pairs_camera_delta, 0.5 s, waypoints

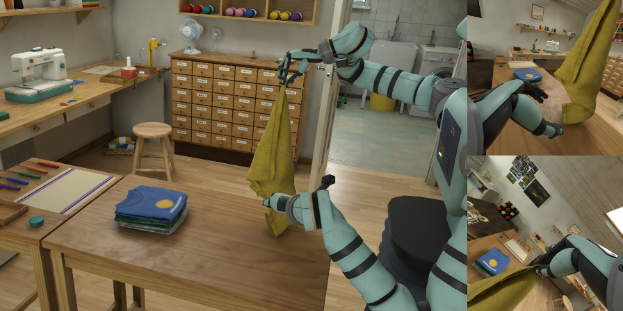R 136 -198 1059, -46 77 45, -85 -53 3, 0, tips 10 31 105, 18 40 105, 5 43 106. L 134 126 981, 31 28 91, 90 21 -37, 56, tips 12 -5 104, 18 -73 106, 3 -74 105. Base. Camera 689, 5 -92 -40

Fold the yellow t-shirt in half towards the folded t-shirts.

R: position x=-7 y=-11 z=+3 rotation rx=-0.6 ry=+9.4 rz=+4.0 thumb thumb_x=+5 thumb_y=+27 thumb_z=-12 index index_x=-3 index_y=-16 index_z=-9 middle middle_x=-1 middle_y=-8 middle_z=-4 | L: position x=+3 y=-8 z=+7 rotation rx=+5.5 ry=-7.8 rz=-3.9 grip=+1 thumb thumb_x=+0 thumb_y=+0 thumb_z=+0 index index_x=+0 index_y=+0 index_z=-1 middle middle_x=+0 middle_y=+0 middle_z=+0 | base forward=+0 left=+0 turn_left=+0.0
